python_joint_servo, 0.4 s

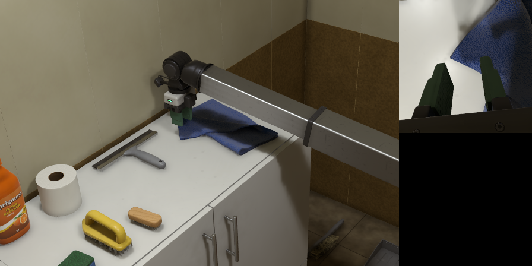R joints 39 99 304 329 1 -99 3, 843 -725 66, 1 1 -100, -66 -75 -1, 34. Camera 860 1042 1165, -3 -84 -55, -100 8 -6
arm.servo_j([0.678, 1.734, 0.304, 0.329, 0.014, -1.735, 0.045])
arm.gripper.move(0.034)

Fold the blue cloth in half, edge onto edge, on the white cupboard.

arm.servo_j([0.674, 1.723, 0.306, 0.330, 0.002, -1.724, 0.037])
